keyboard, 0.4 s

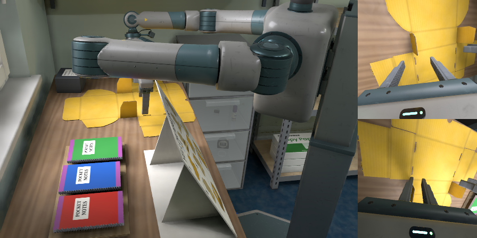R -174 645 1458, 6 95 -29, 20 -30 -93, 27. L -121 644 1240, -7 95 32, -20 -33 92, 84. Base. Camera 1492, 1 50 87, 100 -3 0

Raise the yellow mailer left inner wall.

R> d40 f26 s8 i12 j3 x27 L> d50 f23 s62 k10 l2 z28
